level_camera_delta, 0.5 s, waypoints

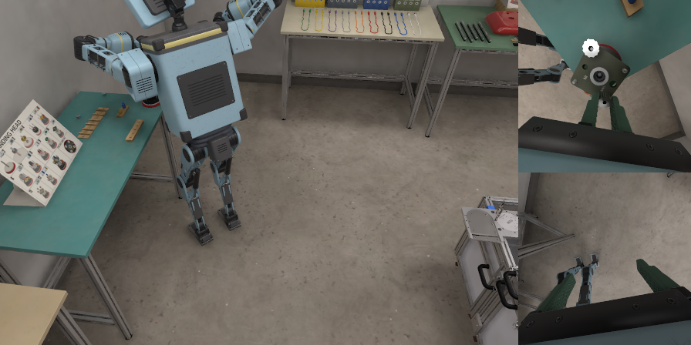R -230 1115 2122, -1 100 -1, 84 1 55, 110. L -613 1162 1956, 1 100 -1, -62 1 78, 21. Base. Camera 2107, -1 70 72, 100 2 0

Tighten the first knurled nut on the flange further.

R499500500501500499500 L500503500500571500479 B500500500
